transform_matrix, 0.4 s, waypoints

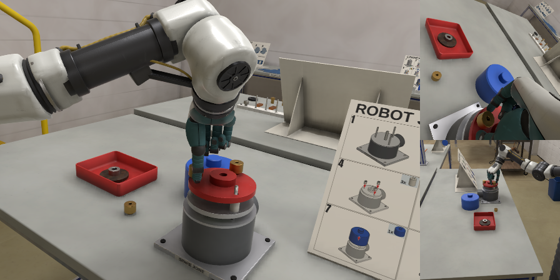R 496 -588 152, 0 0 -100, 78 63 0, 19, tips 15 23 125, 15 70 126, 6 44 74, -10 40 66, -21 39 60. Base. Camera 80 -902 387, 77 54 -33, 60 -80 8
matrix: -0.626 0.780 0.002 0.496 0.780 0.626 0.004 -0.588 0.002 0.004 -1.000 0.152; gripper: 0.019; thumb: 0.015 0.023 0.125; index: 0.015 0.070 0.126; middle: 0.006 0.044 0.074; ring: -0.010 0.040 0.066; little: -0.021 0.039 0.060
base: 0.000 0.000 0.000

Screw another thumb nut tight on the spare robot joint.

matrix: -0.716 0.698 -0.006 0.497 0.698 0.716 0.001 -0.587 0.005 -0.003 -1.000 0.153; thumb: 0.016 0.023 0.125; little: -0.021 0.039 0.059
